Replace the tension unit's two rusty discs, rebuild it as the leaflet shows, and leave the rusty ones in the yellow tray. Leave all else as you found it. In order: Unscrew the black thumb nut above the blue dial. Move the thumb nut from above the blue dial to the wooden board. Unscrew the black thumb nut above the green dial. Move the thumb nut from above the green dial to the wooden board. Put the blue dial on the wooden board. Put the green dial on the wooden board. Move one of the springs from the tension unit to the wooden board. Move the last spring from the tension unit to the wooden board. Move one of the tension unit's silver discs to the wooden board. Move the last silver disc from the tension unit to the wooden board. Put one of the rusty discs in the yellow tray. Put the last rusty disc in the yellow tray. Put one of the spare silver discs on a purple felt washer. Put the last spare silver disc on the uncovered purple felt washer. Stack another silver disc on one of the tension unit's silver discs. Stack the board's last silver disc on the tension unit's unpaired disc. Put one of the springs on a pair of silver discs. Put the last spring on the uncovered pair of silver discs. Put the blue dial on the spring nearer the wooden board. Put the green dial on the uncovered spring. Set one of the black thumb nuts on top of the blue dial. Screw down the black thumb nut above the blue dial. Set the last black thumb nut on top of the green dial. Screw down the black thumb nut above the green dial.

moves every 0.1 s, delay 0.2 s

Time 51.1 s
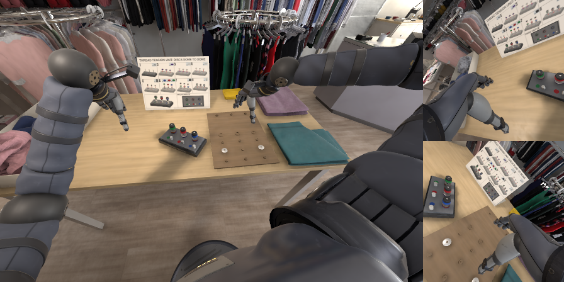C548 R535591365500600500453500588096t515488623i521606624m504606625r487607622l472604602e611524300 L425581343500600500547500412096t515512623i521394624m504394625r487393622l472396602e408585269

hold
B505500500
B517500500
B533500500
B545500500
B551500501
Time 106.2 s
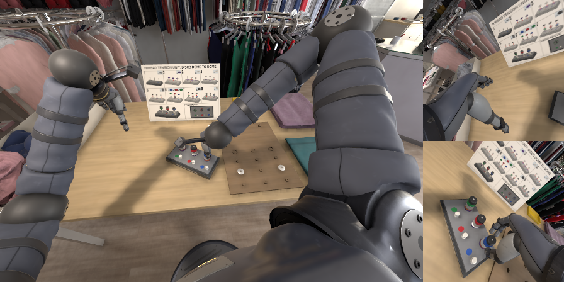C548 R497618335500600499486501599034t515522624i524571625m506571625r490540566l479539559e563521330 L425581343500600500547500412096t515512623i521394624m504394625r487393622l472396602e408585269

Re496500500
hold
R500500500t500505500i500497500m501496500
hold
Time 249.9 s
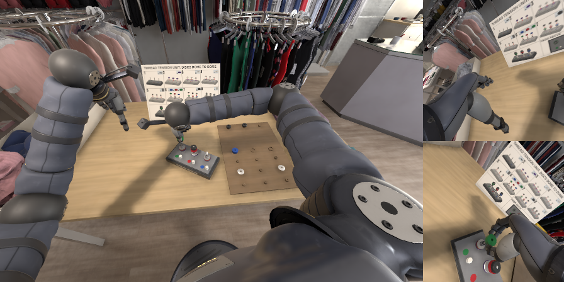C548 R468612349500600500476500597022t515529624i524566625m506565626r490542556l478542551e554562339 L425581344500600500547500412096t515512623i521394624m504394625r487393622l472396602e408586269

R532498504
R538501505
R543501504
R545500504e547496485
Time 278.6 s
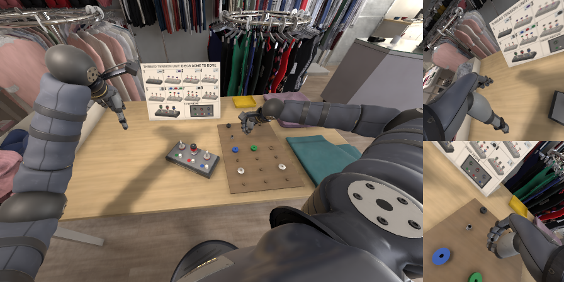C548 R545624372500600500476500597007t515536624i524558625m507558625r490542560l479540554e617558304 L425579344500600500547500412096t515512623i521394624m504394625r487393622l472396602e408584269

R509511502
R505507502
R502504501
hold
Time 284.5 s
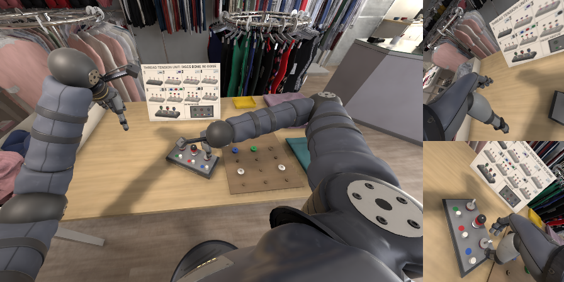C548 R497619335500600500476500597038t515520624i524573625m507574625r490540566l478539560e581564333 L425580344500600500547500412096t515512623i521394624m504394625r487393622l472396602e407585269

R500507500t500499500
R500503500
R500501500
hold
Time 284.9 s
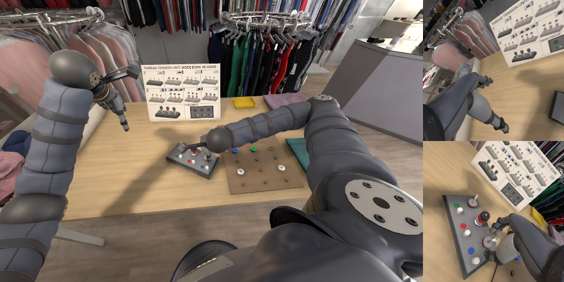C548 R497624336500600500476500597042t515518624i524575625m507575625r490540566l478539560e581566332 L425581344500600500547500412096t515512623i521394624m504394625r487393622l472396602e407585269

hold
R500502500t500503500i500499500m500499500l501500499
R500504499t501506500i500498500m500498500r500500498l501501498
R500505499t500502500i500499500m499500500r499500500l500501500
R499505499t500504500i500497500m500498500r500501499l500500499
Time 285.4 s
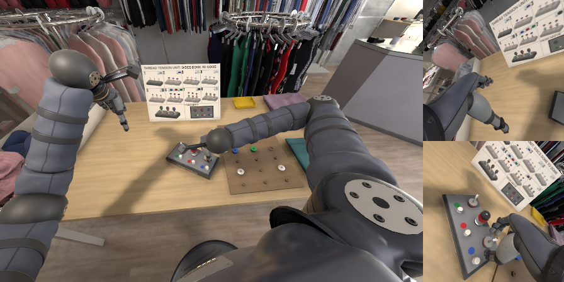C548 R497624336500600500476500597040t515520624i524574625m507575625r490540566l479539559e581567332 L425581344500600500547500412096t515512623i521394624m504394625r487393622l472396602e407585269

R499505500t500501500i500499500m500499500r500500501l500500501
R500504500t500505500i500498500m500497500r500500499l500500499
Rt500501500m500500501r500500501l500500501
Rt500498500m500499500
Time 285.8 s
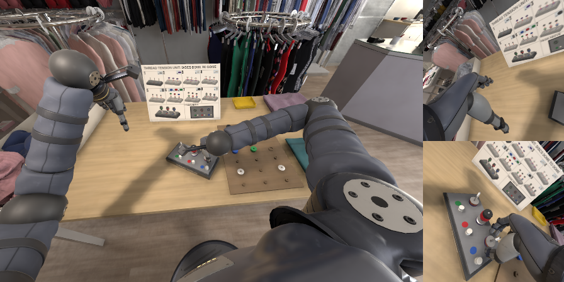C548 R496627336500600500476500597034t515523624i524572625m506573625r490540565l479539559e580568332 L425581344500600500547500412096t515512623i521394624m504394625r487393622l472396602e408585269

R500500499
Rm500499500
hold
R500500500
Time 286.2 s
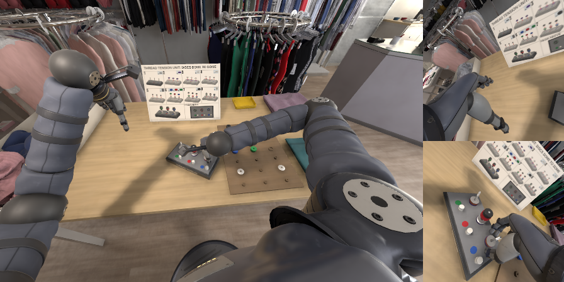C548 R496627335500600500476500597034t515523624i524571625m506572625r490540566l479539560e580568332 L425581344500600500547500412096t515512623i521394624m504394625r487393622l472396602e407585269

Rt500503500i500497500m500497500
Rt500504500i500498500m500498500r500500499l500500499
Rt500503500i500498500m500498500r499500500l501500500
Rt500503500i500498500m500498500r500500499
Ri500497500m500497500r500500501
Rt500503500i500499500r501500500
Rt500505499i500498500m500497499r500500497l500500498
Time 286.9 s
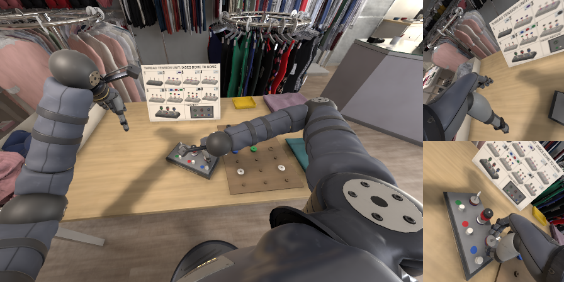C548 R496627335500600500476500597027t515526624i524568625m506569625r490540566l479539559e580568332 L425581344500600500547500412096t515512623i521394624m504394625r487393622l472396602e407585269

Rt500501500i500499500m500499500r499500500l499500500
Rt500503499i500497499m500498499r499500499l500500499
Ri499498499r500501498l500500498
Rr500500497
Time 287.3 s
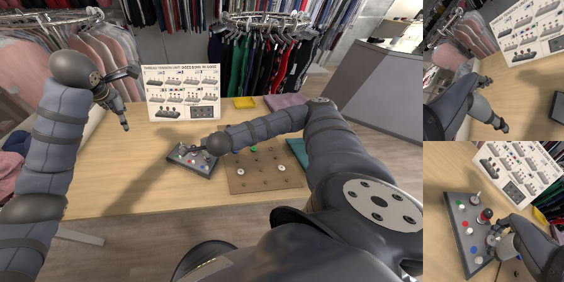C548 R497627335500600500476500597023t515529624i524566625m506566625r490540564l479539558e580568332 L425581344500600500547500412096t515512623i521394624m504394625r487393622l472396602e407585269

Ri500499500r500500497l500501498
Rr500501498l500501498
Ri500498500
hold
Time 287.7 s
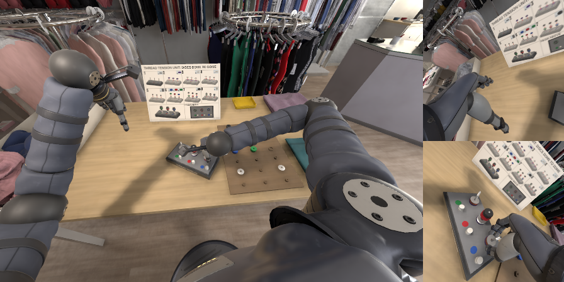C548 R496627335500600500476500597022t515529624i523566625m506565625r490540562l478540556e580568332 L425581344500600500547500412096t515512623i521394624m504394625r487393622l472396602e407585269

hold
R500499500t500504500r500500499
R500497500
R500496499m500498500l501500499
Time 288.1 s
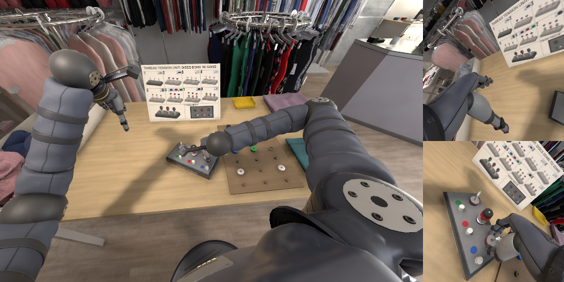C548 R496627335500600500476500597022t515529624i524566625m506565625r490541561l478540555e580568332 L425581344500600500547500412096t515512623i521394624m504394625r487393622l472396602e407585269

R500497499i500498500
R500497500
R500497500t501502499m500499500r500500501l500500501
R500498500
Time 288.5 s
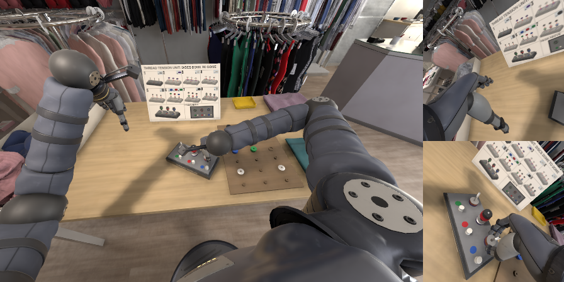C548 R496626335500600500476500597022t515529625i524566625m506565625r490541560l479540554e581568332 L425581344500600500547500412096t515512623i521394624m504394625r487393622l472396602e407585269

Ri500499500r500500502l500499502
R500499500t500501500
Rr500500502l501500502
hold
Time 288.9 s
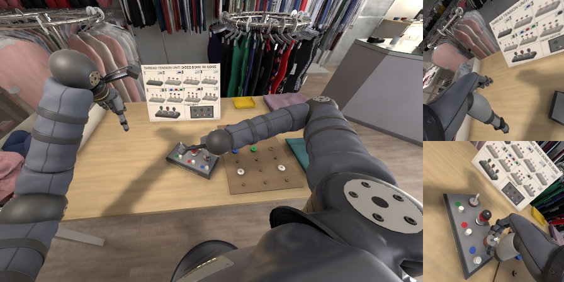C548 R496625335500600500476500597022t515528624i524566626m506565625r490541561l478540555e581568332 L425581344500600500547500412096t515512623i521394624m504394625r487393622l472396602e407585269

Rl500500501
Rr500499501
R500498500
R500496500t500501500l500500501
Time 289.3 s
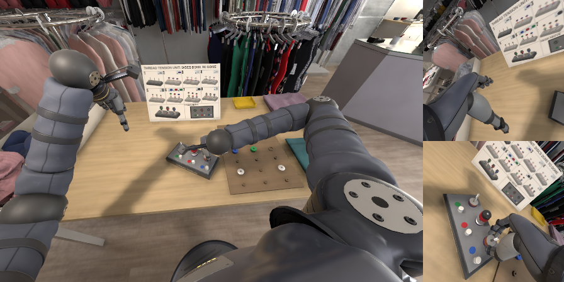C548 R497625335500600500476500597023t515528624i524566626m506565625r490541563l479540557e581567332 L425581344500600500547500412096t515512623i521394624m504394625r487393622l472396602e407585269

R500493500
R500492500r500500501
R500491500
R500491499
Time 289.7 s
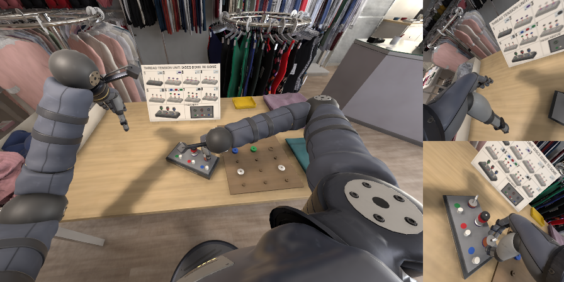C548 R496623335500600500476500597023t515527625i524566626m506565625r490540564l478540558e581567332 L425581344500600500547500412096t515512623i521394624m504394625r487393622l472396602e407585269

R500491500
R500491500
R501491500
R501491501
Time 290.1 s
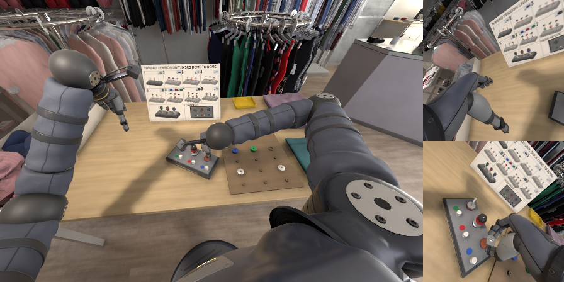C548 R497619335500600500476500597023t515527625i524566626m506565625r490540565l478540558e581565333 L425581344500600500547500412096t515512623i521394624m504394625r487393622l472396602e407585269

R501492501
R501492500
R505490501e505491498
R510489503
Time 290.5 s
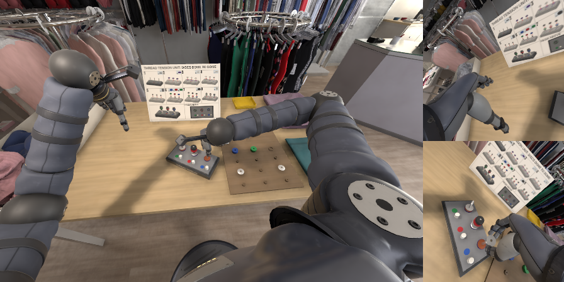C548 R497615336500600500476500597023t515527625i524566626m506565625r490540565l478540558e582564333 L425581344500600500547500412096t515512623i521394624m504394625r487393622l472396602e407585269

R518493506
R526498510
R531500515
R535501517
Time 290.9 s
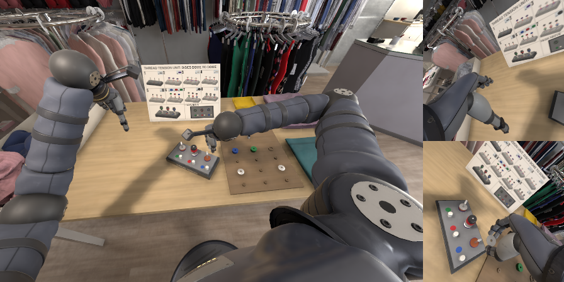C548 R503612338500600500476500597023t515527625i524566626m506565625r490540565l478540558e587561330 L425581344500600500547500412096t515512623i521394624m504394625r487393622l472396602e408585269

R538503515
R539505511
R541508506
R541510502
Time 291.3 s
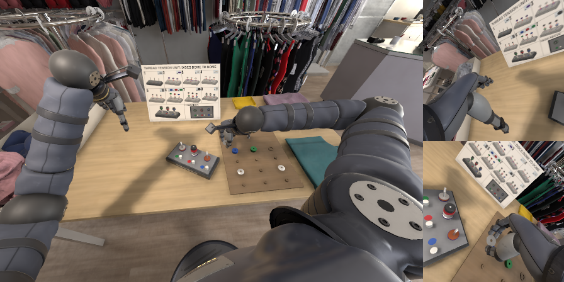C548 R519613344500600500476500597023t515527625i524566626m506565625r490540565l478540558e604559318 L425581344500600500547500412096t515512623i521394624m504394625r487393622l472396602e407585269

R540512496
R538514492
R535514491e521495460
R532514492e517496464
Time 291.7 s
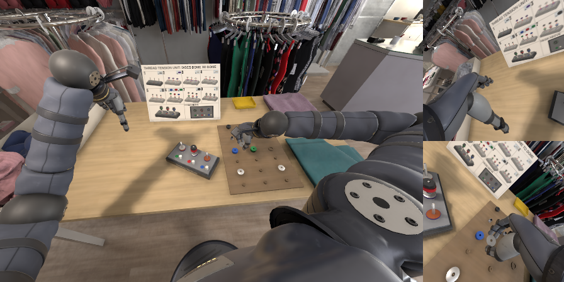C548 R537618344500600500476500597023t515527625i524566626m506565625r490540565l478540558e619557301 L425581344500600500547500412096t515512623i521394624m504394625r487393622l472396602e407585269

R528514494
R522515495
R514517495
R507516495
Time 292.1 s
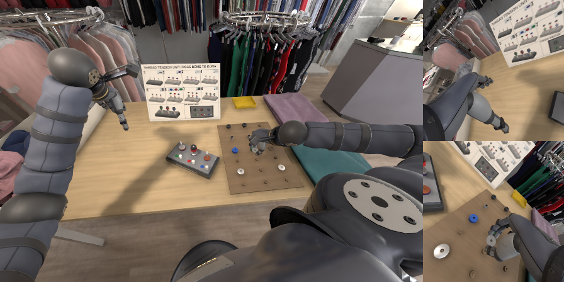C548 R550623341500600500476500597023t515527625i524565626m506565625r490540565l478540558e627554285 L425580344500600500547500412096t515512623i521394624m504394625r487393622l472396602e407585269

R503512496
R501508497
hold
hold
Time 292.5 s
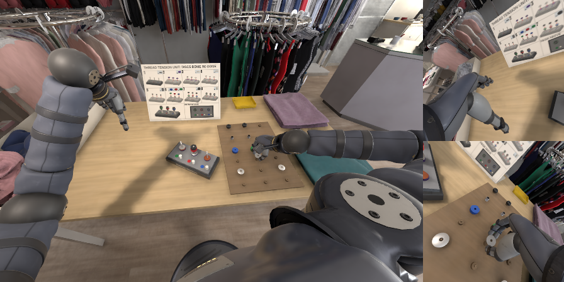C548 R553630339500600500476500597023t515527625i524565626m506565625r490540565l478540558e628553281 L425580344500600500547500412096t515512623i521394624m504394625r487393622l472396602e408585269

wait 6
R500501499
R500502498
R501503498
R501503499
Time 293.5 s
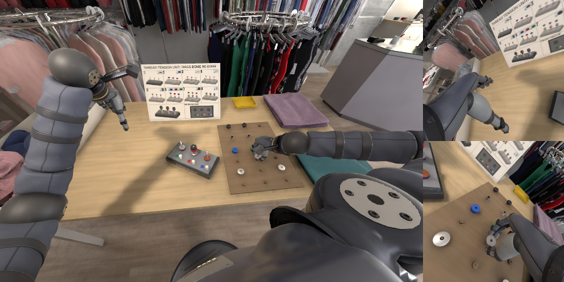C548 R553630339500600500476500597023t515527625i524565626m506565625r490540565l478540558e627553282 L425580344500600500547500412096t515512623i521394624m504394625r487393622l472396602e407585269

R501504500
R500504500
R500503499
R500503499
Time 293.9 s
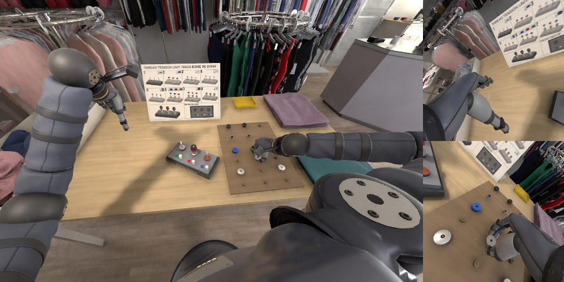C548 R554632339500600500476500597023t515527625i524565626m506565625r490540565l478540558e627553282 L425580344500600500547500412096t515512623i521394624m504394625r487393622l472396602e407585269

hold
hold
hold
Rt500501500
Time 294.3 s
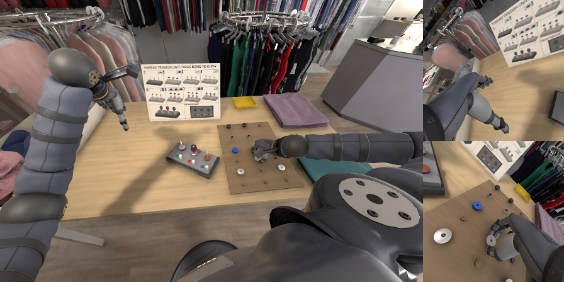C548 R554633338500600500476500597023t515527625i524566626m506565625r490540565l478540558e627553283 L425580344500600500547500412096t515512623i521394624m504394625r487393622l472396602e407585269

Rt500501500i500500501
Rt500498500i500502500m500502500
Rt500497500i500503500m500503500
Rt500496500i500504499m500504500
Rt500498500
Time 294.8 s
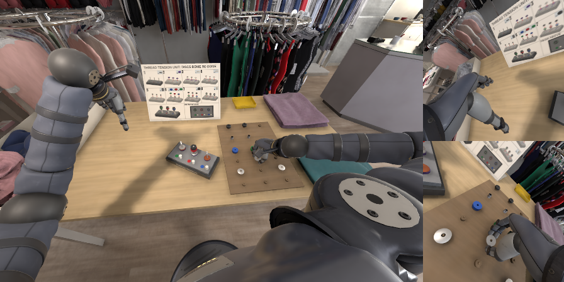C548 R554633338500600500476500597025t515527625i524567626m506566625r490540565l478540558e627553283 L425580344500600500547500412096t515512623i521394624m504394625r487393622l472396602e407585269

Ri500501500r500500501l500500501
hold
Rt500497500i500503500m500504500
hold
hold
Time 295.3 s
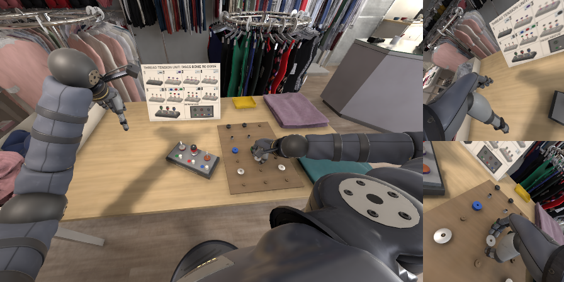C548 R554633338500600500476500597031t515524625i524570626m506570625r490540566l478540559e627553283 L425580344500600500547500412096t515512623i521394624m504394625r487393622l472396602e407585269

hold
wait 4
R500497500
R499494500
R499490500
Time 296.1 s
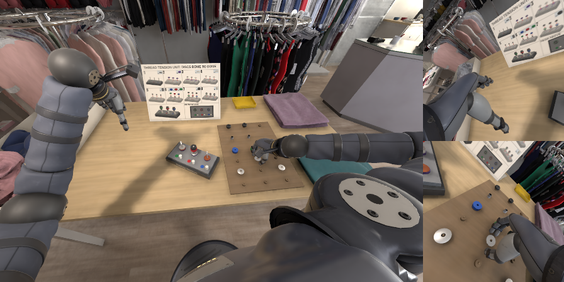C548 R554633338500600500476500597037t515521625i524573626m506573625r490540566l478540559e627553282 L425580344500600500547500412096t515512623i521394624m504394625r487393622l472396602e407585269

R499486500
R496482501
R491480504
R482483507
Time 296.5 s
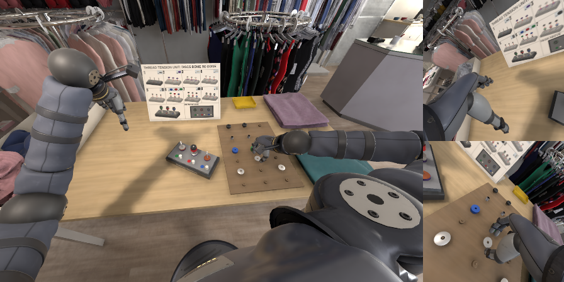C548 R553628339500600500476500597037t515521625i524573626m506573625r490540566l478540559e628552281 L425580344500600500547500412096t515512623i521394624m504394625r487393622l472396602e407585269

R472486510
R465486513
R462484514
R462484514
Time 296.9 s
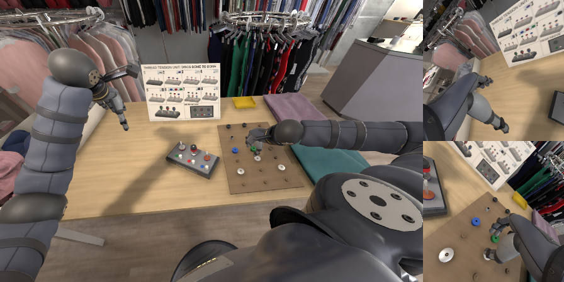C548 R544620342500600500476500597037t515521625i524573626m506573625r490540566l478540559e625554288 L425580344500600500547500412096t515512623i521394624m504394625r487393622l472396602e407585269

R463485515
R461486514e468502541
R458488511e464499541
R456489507
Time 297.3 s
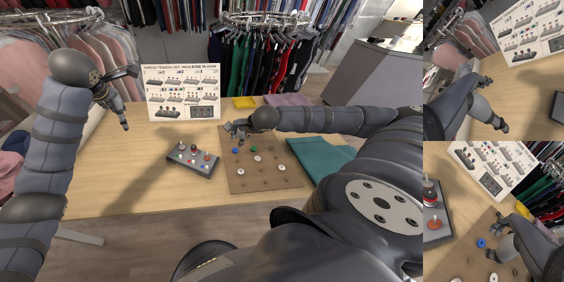C548 R527614349500600500476500597037t515521625i524573626m506573625r490540566l478540559e614559307 L425580344500600500547500412096t515512623i521394624m504394625r487393622l472396602e407585269

R455490504
R455493501
R457496499
R458499498
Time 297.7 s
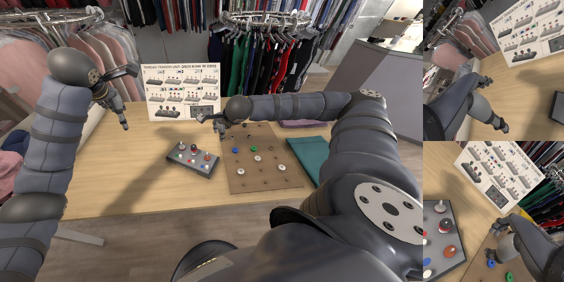C548 R507609351500600500476500597037t515521625i524573626m506573625r490540566l478540559e597558324 L425580344500600500547500412096t515512623i521394624m504394625r487393622l472396602e408585269

R459500497
R458501496
R458501496e456500513
R462501497e460499509
